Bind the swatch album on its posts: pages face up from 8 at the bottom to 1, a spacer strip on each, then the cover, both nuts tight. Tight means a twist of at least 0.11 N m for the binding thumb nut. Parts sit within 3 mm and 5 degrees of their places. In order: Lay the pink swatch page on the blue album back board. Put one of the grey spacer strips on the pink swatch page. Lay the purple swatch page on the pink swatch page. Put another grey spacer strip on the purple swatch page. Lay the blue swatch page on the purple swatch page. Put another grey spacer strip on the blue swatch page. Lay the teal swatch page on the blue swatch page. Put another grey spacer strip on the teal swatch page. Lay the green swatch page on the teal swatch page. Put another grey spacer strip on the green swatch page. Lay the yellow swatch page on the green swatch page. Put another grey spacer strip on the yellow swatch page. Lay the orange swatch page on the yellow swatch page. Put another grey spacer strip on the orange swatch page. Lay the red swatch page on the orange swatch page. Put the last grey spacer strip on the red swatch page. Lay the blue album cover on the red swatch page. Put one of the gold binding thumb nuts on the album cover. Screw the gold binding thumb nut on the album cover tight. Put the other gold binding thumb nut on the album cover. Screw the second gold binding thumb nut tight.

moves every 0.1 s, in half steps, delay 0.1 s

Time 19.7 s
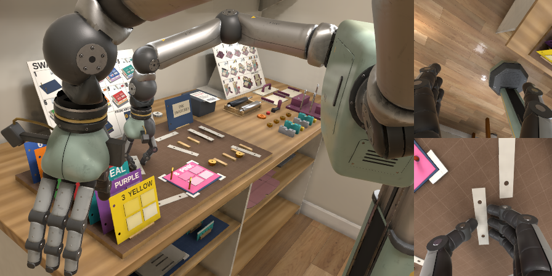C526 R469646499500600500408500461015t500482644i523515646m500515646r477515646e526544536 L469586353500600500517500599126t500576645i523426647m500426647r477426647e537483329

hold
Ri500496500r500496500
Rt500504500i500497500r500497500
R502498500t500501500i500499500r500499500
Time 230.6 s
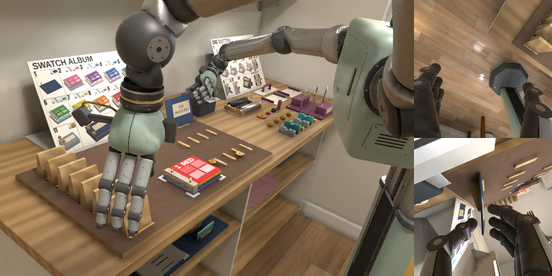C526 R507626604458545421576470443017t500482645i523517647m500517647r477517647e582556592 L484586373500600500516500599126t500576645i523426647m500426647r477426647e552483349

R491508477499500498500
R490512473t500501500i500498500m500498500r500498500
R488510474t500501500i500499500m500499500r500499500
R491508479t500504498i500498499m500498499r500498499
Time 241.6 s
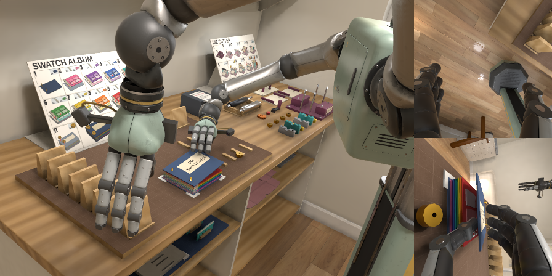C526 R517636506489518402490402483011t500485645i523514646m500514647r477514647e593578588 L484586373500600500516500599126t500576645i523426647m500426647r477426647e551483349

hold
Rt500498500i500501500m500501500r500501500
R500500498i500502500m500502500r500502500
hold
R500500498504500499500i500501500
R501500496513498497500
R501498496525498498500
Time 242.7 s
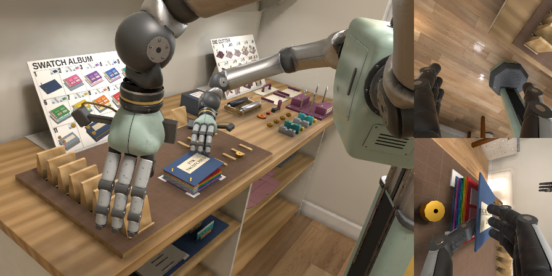C526 R516636506492543410487410458014t500484644i523515647m500516647r477516647e591572590 L484586373500600500516500599126t500576645i523426647m500426647r477426647e551483349

R510494511538496495500
R514494518532496496500
R519492521528498497500
R519486521533498498500
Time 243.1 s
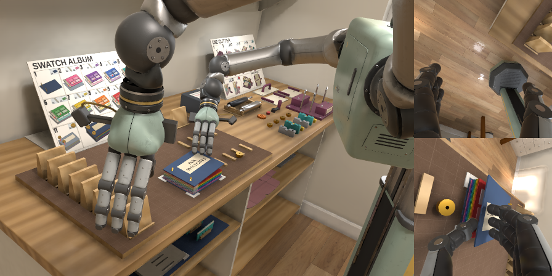C526 R518636508496567426486426434015t500483645i523515647m500516647r477516647e588566591 L484586373500600500516500599126t500576645i523426647m500426647r477426647e551483349

R517480516542498496500
R509472504554498497500e438470483
R503466495565500497500e401452465
R500464490569500496500e377428447
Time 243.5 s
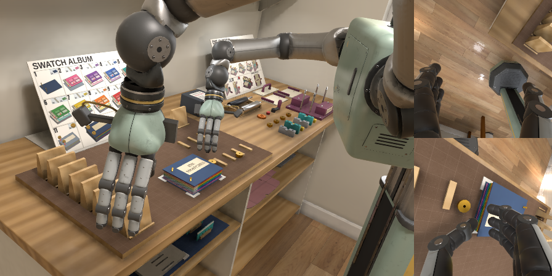C526 R522633513499587450485450414015t500483645i523515647m500516647r477516647e582560591 L484586373500600500516500599126t500576645i523426647m500426647r477426647e551483349

R500468492565500497500e371414429
R499474494552500498500e396418431 Le497500503
R502482499533500500500e435436447
R504490501516500500500e466464469
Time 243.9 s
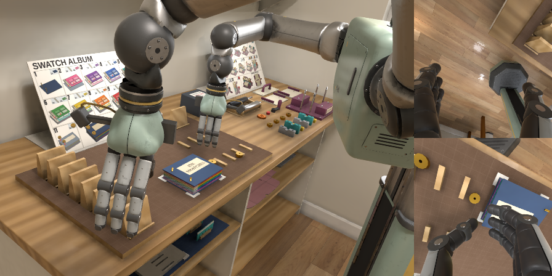C526 R521627512500600493484493401015t500483645i523515647m500516647r477516647e559544578 L484587373500600500516500599126t500576645i523426647m500426647r477426647e551483349

Re487490486
hold
hold
Ri500501500
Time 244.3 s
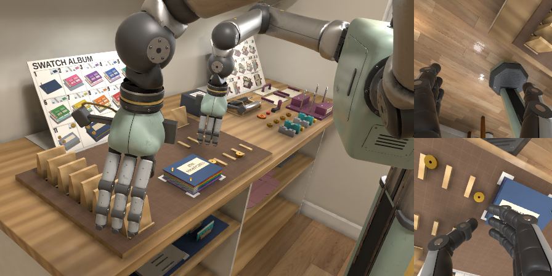C526 R522626513500600501484501401015t500483645i523515647m500516647r477516647e555539575 L484586373500600500517500599126t500576645i523426647m500426647r477426647e552483349

Rt500491503i500512503m500508502r500513503
Rt500476506i500539505m500527505r500536505
Rt500455504i500566495m500546503r500561497
Rt500449497i500571482m500549497r500567484
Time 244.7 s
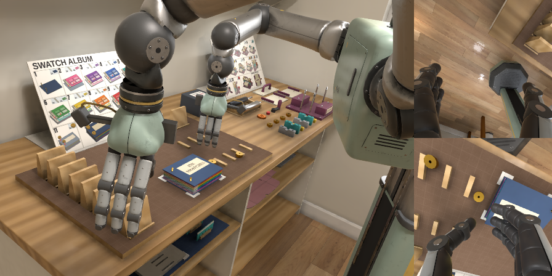C526 R521626512500600501484500401031t500476648i523529650m500524649r477529651e555539575 L484587373500600500516500599126t500576645i523426647m500426647r477426647e552483349

Ri500550479m500534494r500548482
Rt500478494r500525486
Rt500490497i500509493m500507498r500513491
Ri500505496r500509493
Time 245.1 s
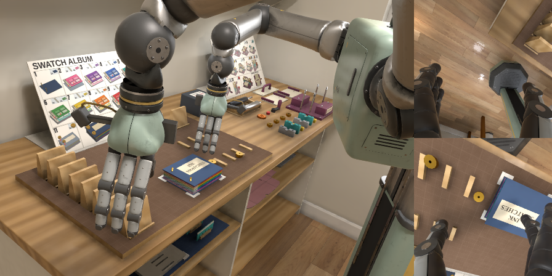C526 R521626512500600500484500401124t500429646i523598633m500571647r477594636e555539575 L484587373500600500516500599126t500576645i523426647m500426647r477426647e552483349

hold
R502498500500496500500t500501499m500498500
R502500500500484500500t500505500m500494500e498486500
R504500501500468500500t500508500m500491500e497470495
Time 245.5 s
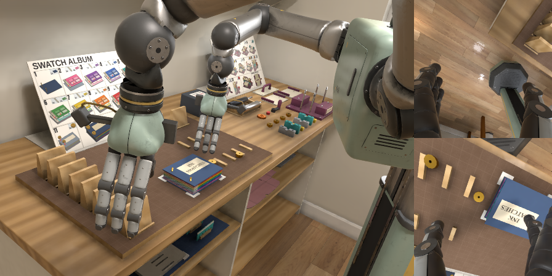C526 R521626513500600500486500401126t500426645i523601631m500574647r477602630e555539575 L484587373500600500516500599126t500576645i523426647m500426647r477426647e552483349

R506504499500442500500t500509500m500490500e496444491
R508508500500420500500t500510500m500490500e494426482
R508508502500406500500t500508499m500490499e496446484
R508508502500398500500t500507499m500489499e497476489
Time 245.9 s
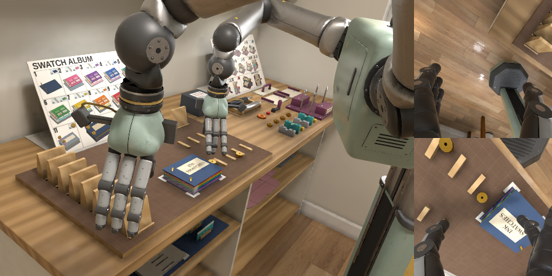C526 R522627513500600501527501404108t500436646i523601631m500562647r477602629e554528572 L484587373500600500516500599126t500576645i523426647m500426647r477426647e552483349

R507510504500398500500t500506500m500489500e499490496
R507510504500400500500t500506500m500489500e499494498
R508510502500398500500t500507500m500489501e498506500
R508512502500398500500t500508499m500488500
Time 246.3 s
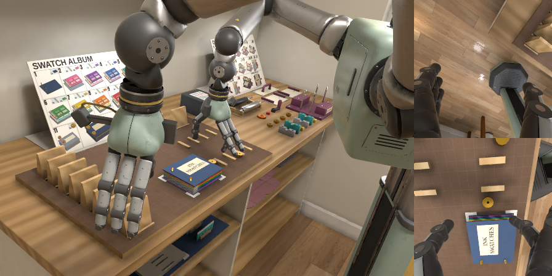C526 R523629513500600501586501450088t500443645i523601631m500549646r477602629e554524571 L484586373500600500516500599126t500576645i523426647m500426647r477426647e552483349

R508512502500400500500t500509500m500488500
R508510502500396500500t500509500m500488500
R508510500500396500500t500509500m500489500
R508510500500398500500t500509500m500495500e494492490
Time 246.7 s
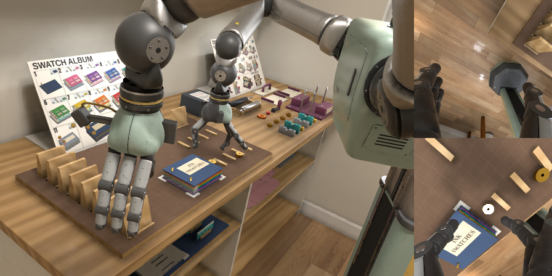C526 R524632514500600500597500525066t500451645i523601631m500535647r477602629e553525571 L484586373500600500516500599126t500576645i523426647m500426647r477426647e552483349

R508510502500398500500t500509500m500495500e496488493
R505510503500398500500t500509500m500496500e497492495
R507510504500400500500t500511500e499500498
R508510502500400500500t500511500e501516506
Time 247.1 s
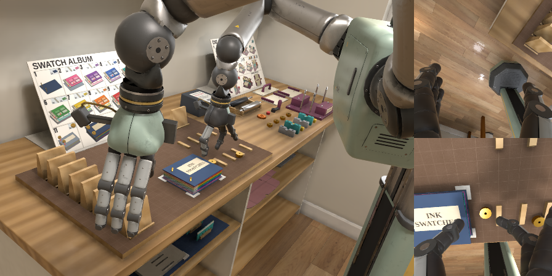C526 R525635514500600500550500586049t500461645i523601631m500528647r477602629e553523570 L484587373500600500516500599126t500576645i523426647m500426647r477426647e552483349

R508510500500400500500t500503499i500501499m500493498
R508510502500402500500t500501500m500500499
R506514501500414500500t500503500m500501500
R504518501500432500500t500505499m500497499
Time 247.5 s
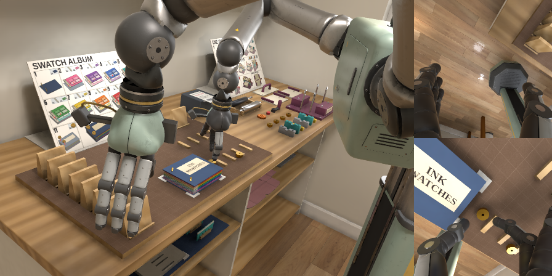C526 R527637514500600500477500597037t500468645i523601631m500523646r477602629e553525570 L484586373500600500516500599126t500576645i523426647m500426647r477426647e552483349

R504518501500458500500t500510498i500499501m500488497r500497502
R504514501500482500500t500502500i500502498m500502501r500500499e498518501
R504508501i500503497r500501499
Ri500503497m500508502
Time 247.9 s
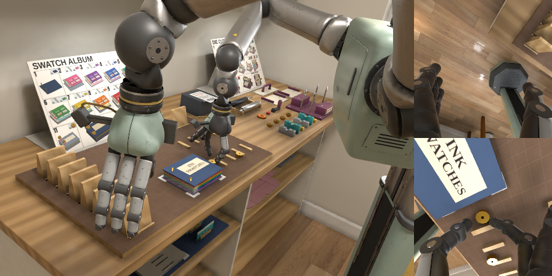C526 R527641514500600500445500583026t500475644i523600632m500518645r477600631e552527570 L484587373500600500516500599126t500576645i523426647m500426647r477426647e552483349

Ri500503497
R502498500i500504497
R502500500
R501508502i500502498
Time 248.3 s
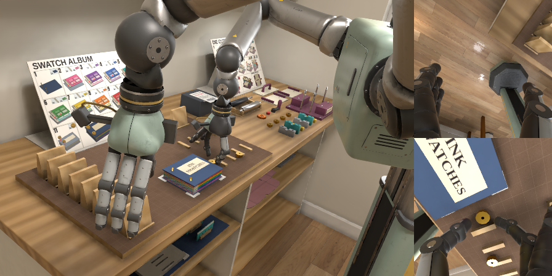C526 R527641514500600500445500583035t500473645i523601631m500526647r477603629e552528570 L484586373500600500516500599126t500576645i523426647m500426647r477426647e552483349

R501518502t500502500m500498500
R502520500m500496499r500499501
R502518500t500505499i500495504m500491498r500496503
Rt500502500i500500501m500498500r500500499
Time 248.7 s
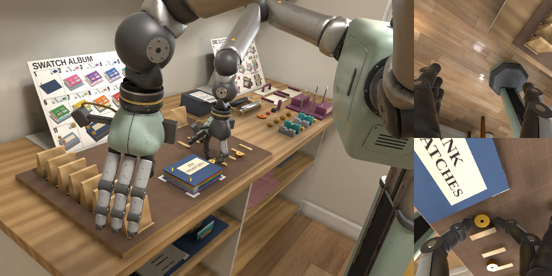C526 R527645514500600500445500583033t500474645i523603629m500525646r477603629e551530570 L484587373500600500516500599126t500576645i523426647m500426647r477426647e552483349

Rt500504500i500501499m500497501r500501499
R502500500t500504500m500498501
hold
Rt500501500m500499500
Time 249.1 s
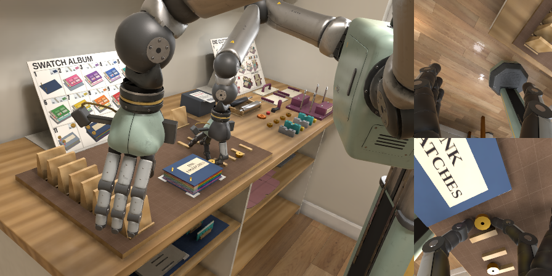C526 R527646514500600500445500583025t500477645i523602629m500520647r477603629e551531570 L484586373500600500516500599126t500576645i523426647m500426647r477426647e552483349

Rt500504499i500498502m500493498r500498502
Rt500507498i500495505m500488496r500494505
Rt500508497i500494505m500486495r500494505
Ri500494505r500494505
Ri500494505r500494505
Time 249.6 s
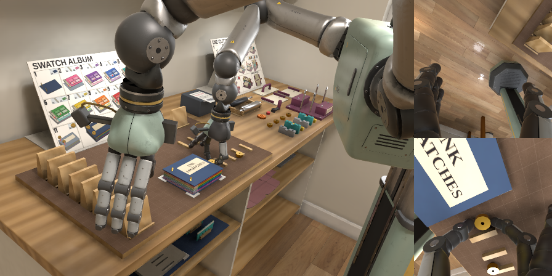C526 R527646514500600500445500583024t500478644i523598633m500519646r477598633e551531570 L484587373500600500516500599126t500576645i523426647m500426647r477426647e552483349

Rt500508498i500494505r500494505
R502500500500498500500i500493505r500493505
hold
hold
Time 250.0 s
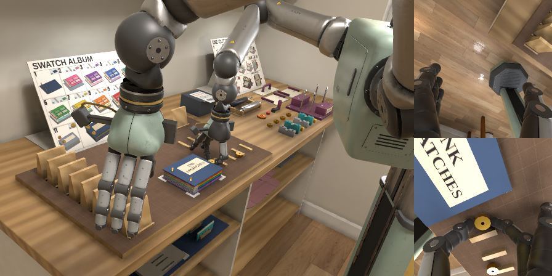C526 R527646514500600500444500583023t500478644i523590639m500519646r477591639e551531570 L484587373500600500516500599126t500576645i523426647m500426647r477426647e552483349

R502494500i500497502r500497502
R498484500i500497502r500496502
R488464489500496502500t500508498m500490497r500497502
R477448478500490502500i500499500r500498501
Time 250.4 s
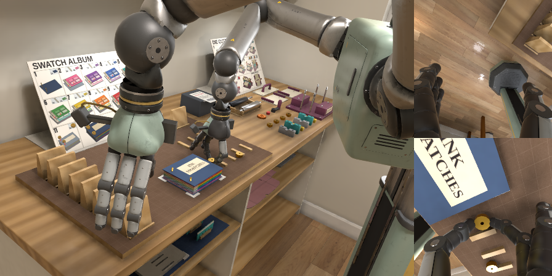C526 R527644514500600500444500583020t500479644i523587641m500517645r477586642e551530570 L484587373500600500516500599126t500576645i523426647m500426647r477426647e552483349

R461436459500482500500r500498501
R446434443500478498500t500507498i500499500m500489496r500499501
R433444430500476500500i500496502m500488496r500498501
R425460422500474500500i500495502r500499500e453472414
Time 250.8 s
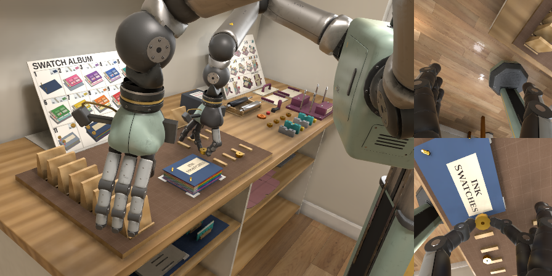C526 R516630504500600500433500574020t500480644i523585642m500517646r477585642e547522563 L484586373500600500516500599126t500576645i523426647m500426647r477426647e552483349

R425486422500476500500i500495502r500502499
R424506424500478502500i500496502r500500499
R444524445498482501500
R465530469498488501500i500498501r500499500
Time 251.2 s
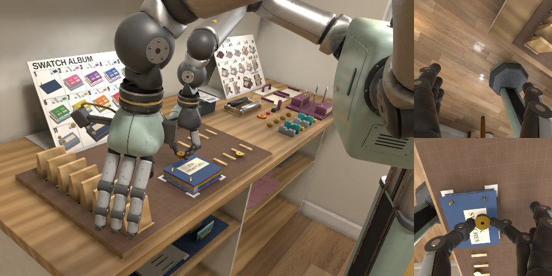C526 R500629486500600500421500561019t500480644i523580644m500517646r477584643e537520543 L484587373500600500516500599126t500576645i523426647m500426647r477426647e552483349

R486524488500494502500r500496502
R499514498r500495502
hold
hold
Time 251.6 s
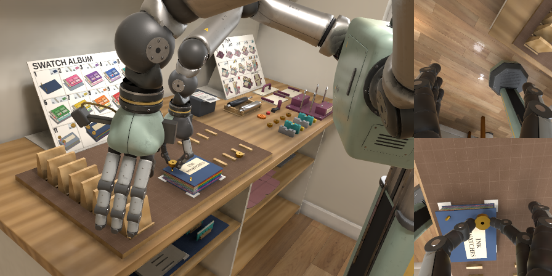C526 R496634483500600500418500558019t500480644i523578645m500517646r477579644e534524537 L484586373500600500517500599126t500576645i523426647m500426647r477426647e552483349

R501498502
hold
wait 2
R503498503
R503498505
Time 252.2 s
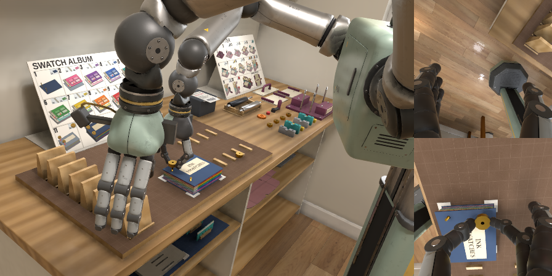C526 R496634484500600500418500558019t500480644i523578645m500517646r477578645e534524537 L484587373500600500516500599126t500576645i523426647m500426647r477426647e552483349

hold
hold
hold
R504500501
hold
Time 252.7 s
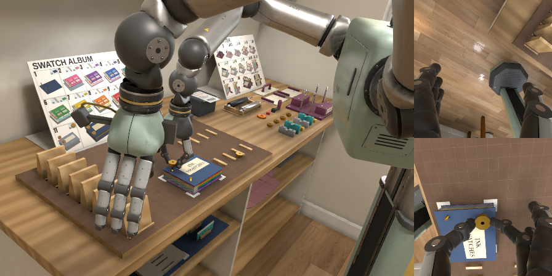C526 R496634484500600500418500558019t500480644i523578645m500517646r477578645e534524538 L484587373500600500516500599126t500576645i523426647m500426647r477426647e552483349

R505502503
R505504503500500498500
R503506503
R501506502
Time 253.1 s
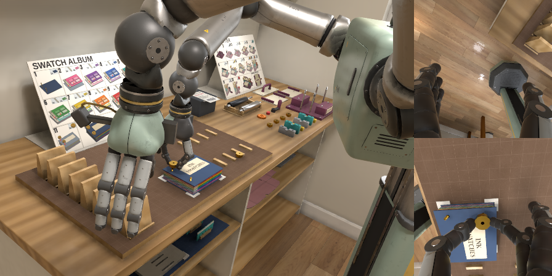C526 R497635484501600500418501558019t500480644i523578645m500517646r477578645e534524538 L484587373500600500516500599126t500576645i523426647m500426647r477426647e552483349

Rt500507498m500489497
R504506501
Rt500507498
Rt500504499m500494498
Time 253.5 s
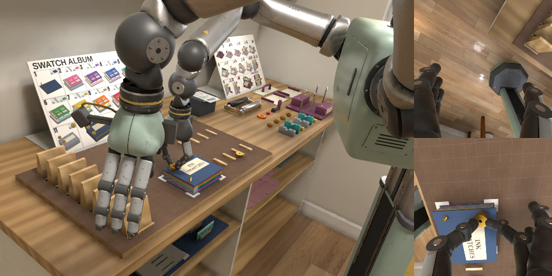C526 R497635484501600500418501558008t500484643i523578645m500510644r477578645e534525537 L484587373500600500516500599126t500576645i523426647m500426647r477426647e552483349

R504504501t500501500m500498500r500501500
Rt500500501i500504498m500500501r500504498
Rt500499501i500507496m500501501r500507497
Rt500498501i500510495m500501501r500509495
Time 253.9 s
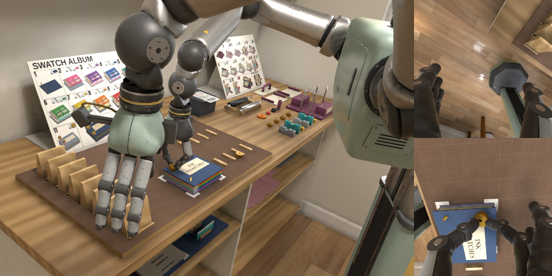C526 R497635484501600500418501558009t500485643i523580644m500512645r477580644e534525537 L484587373500600500516500599126t500576645i523426647m500426647r477426647e552483349

Ri500510494m500500501r500510494
Ri500509494m500501501r500509494
Ri500508495m500501501r500508495
Ri500507496r500507496
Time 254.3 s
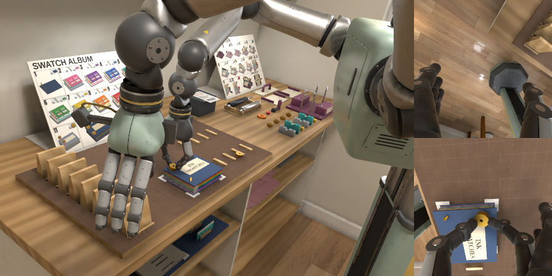C526 R497635484501600500418501558016t500482644i523591638m500516646r477591638e534525537 L484587373500600500516500599126t500576645i523426647m500426647r477426647e552483349

Ri500505497r500505497
Ri500502498m500498499
R501504502t500501500i500501498m500498499r500501499
R500510500t500498501i500504497m500501500r500502498
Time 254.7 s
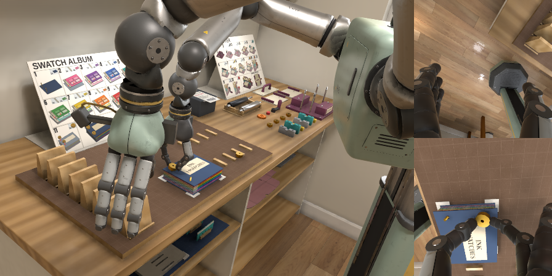C526 R497635484501600500418501558018t500481644i523595635m500517646r477596635e534525537 L484587373500600500516500599126t500576645i523426647m500426647r477426647e552483349

R500512498t500499500i500505496r500504497
R500510498t500499500
R500500500500520502500i500504497
R502498500500564502500i500504496r500504497
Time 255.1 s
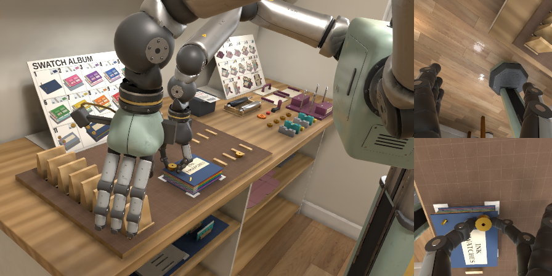C526 R496637484501600500420501559022t500480645i523598633m500519647r477598634e533526536 L484587373500600500516500599126t500576645i523426647m500426647r477426647e552483349

R504498501500596500500i500504496r500504496
R501498502500606500500m500498500r500504496
R502498500500608500500
R502498500500606500500t500504499i500499501m500493498r500501500
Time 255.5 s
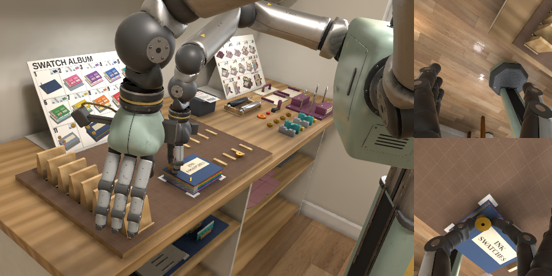C526 R496637484500600500477500597023t500479645i523602629m500519647r477601630e533531539 L484586373500600500516500599126t500576645i523426647m500426647r477426647e552483349

R501498502500608500500t500507498i500495504m500488496r500495504
R501498502500608502500t500508498i500494505r500494505e499504496
R502498500500606502500t500507498i500494505m500491497r500491507
R502496500500606500500t500505499i500494505m500494498r500495504e498496491
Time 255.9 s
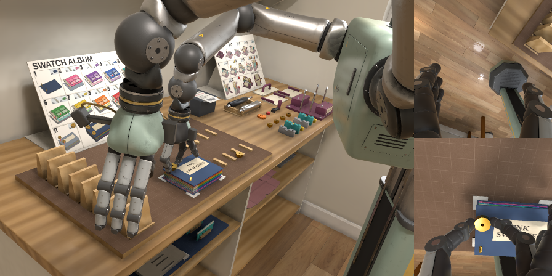C526 R496637484499600500556501583020t500480645i523598633m500518647r477595636e533535541 L484587373500600500516500599126t500576645i523426647m500426647r477426647e552483349

R502498500500608500500t500503499i500493505m500495498r500499500
R502498500500608500500i500493504m500496499r500504497e498498493
R501498502500608500500t500502500i500497502m500497499r500505496e498498493
R501498502500608500500i500502499r500507495e498494491
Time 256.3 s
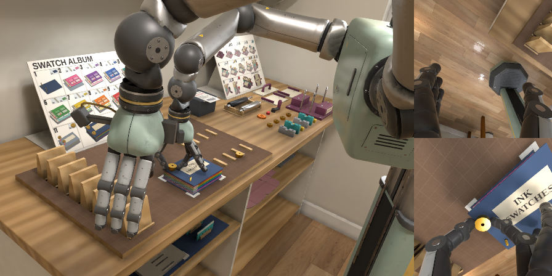C526 R496637484500600500599500515021t500480645i523590639m500519647r477590639e533535540 L484586373500600500516500599126t500576645i523426647m500426647r477426647e552483349

R503498503500606500500t500501500i500505497m500497499r500507494
R503498503500608500500i500505497m500498499r500507494e500506502
R503498503500606500500i500504497e499504498
R501498502500608500500i500504497r500506495e499498498
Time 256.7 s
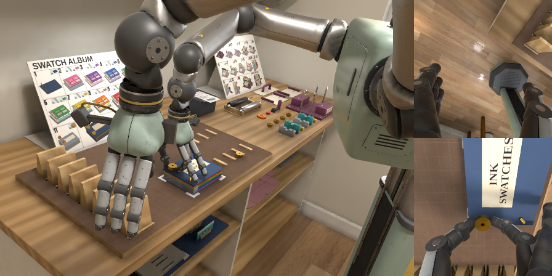C526 R496637484500600500579500438022t500479645i523595635m500519647r477594636e533536540 L484586373500600500516500599126t500576645i523426647m500426647r477426647e552483349

R502498500500608500500i500504497e499502496
R502498500500606500500e499498496
R502498500500606500500e499500498
R502498500500608502500t500502499m500497499e499496496
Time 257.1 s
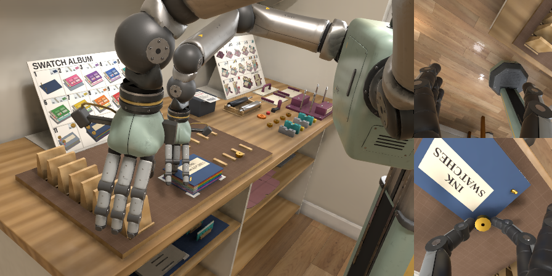C526 R496637484500600501509501400022t500479645i523599633m500519647r477597634e533535540 L484586373500600500516500599126t500576645i523426647m500426647r477426647e552483349

R504500501500608502500t500503499m500496499e500502500
R504498501500610500500i500499501r500502498e500508502
R501498502498606500500t500505498i500498502m500494498r500501499e500504500
R502500500500608500500i500496503r500499501e500504502
